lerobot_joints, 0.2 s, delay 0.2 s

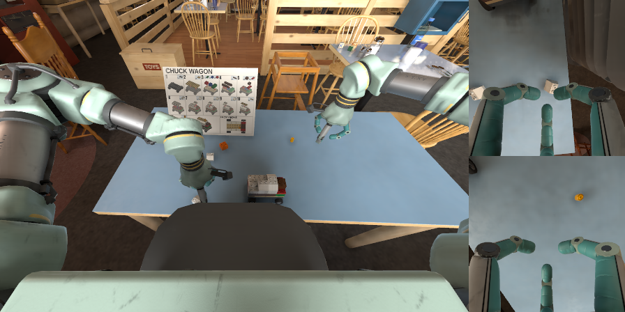R joints 102 51 -107 88 -112 98 -131, 535 -345 849, 0 0 -100, 73 -69 0, 40, tips 0 -28 133, 24 14 133, -25 14 133. L joints 99 30 -108 135 -120 89 -84, 333 103 812, 0 -1 -100, -96 -29 1, 24, tips 0 20 133, 17 -10 133, -17 -10 133. Torso joints 254. Base. Head 0 52. Camera 101 -1 1282, 62 0 -79, 0 -100 0
{"right_j1.pos": 101.9, "right_j2.pos": 51.0, "right_j3.pos": -107.4, "right_j4.pos": 88.4, "right_j5.pos": -112.5, "right_j6.pos": 98.3, "right_j7.pos": -130.9, "right_grip.pos": 28, "right_thumb_x.pos": 0.0, "right_thumb_y.pos": -28.4, "right_thumb_z.pos": 133.3, "right_index_x.pos": 24.0, "right_index_y.pos": 13.9, "right_index_z.pos": 132.9, "right_middle_x.pos": -24.6, "right_middle_y.pos": 14.1, "right_middle_z.pos": 132.9, "left_j1.pos": 99.1, "left_j2.pos": 29.6, "left_j3.pos": -107.6, "left_j4.pos": 135.2, "left_j5.pos": -120.0, "left_j6.pos": 89.1, "left_j7.pos": -84.2, "left_grip.pos": 17, "left_thumb_x.pos": 0.0, "left_thumb_y.pos": 20.1, "left_thumb_z.pos": 132.7, "left_index_x.pos": 17.2, "left_index_y.pos": -9.9, "left_index_z.pos": 132.8, "left_middle_x.pos": -17.2, "left_middle_y.pos": -9.7, "left_middle_z.pos": 132.8, "t1.pos": 253.5, "forward.pos": 0.0, "left.pos": 0.0, "turn_left.pos": 0.0, "pan.pos": 0.0, "tilt.pos": 51.6}

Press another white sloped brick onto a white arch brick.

{"right_j1.pos": 101.9, "right_j2.pos": 50.9, "right_j3.pos": -107.4, "right_j4.pos": 88.4, "right_j5.pos": -112.5, "right_j6.pos": 98.3, "right_j7.pos": -130.9, "right_grip.pos": 28, "right_thumb_x.pos": 0.0, "right_thumb_y.pos": -27.9, "right_thumb_z.pos": 133.4, "right_index_x.pos": 24.2, "right_index_y.pos": 13.8, "right_index_z.pos": 132.8, "right_middle_x.pos": -23.9, "right_middle_y.pos": 13.8, "right_middle_z.pos": 133.2, "left_j1.pos": 98.4, "left_j2.pos": 35.9, "left_j3.pos": -111.7, "left_j4.pos": 138.5, "left_j5.pos": -124.4, "left_j6.pos": 88.2, "left_j7.pos": -85.6, "left_grip.pos": 17, "left_thumb_x.pos": 0.0, "left_thumb_y.pos": 20.3, "left_thumb_z.pos": 132.6, "left_index_x.pos": 17.4, "left_index_y.pos": -10.4, "left_index_z.pos": 133.1, "left_middle_x.pos": -17.4, "left_middle_y.pos": -9.7, "left_middle_z.pos": 132.7, "t1.pos": 253.5, "forward.pos": 0.0, "left.pos": 0.0, "turn_left.pos": 0.0, "pan.pos": 0.1, "tilt.pos": 51.6}
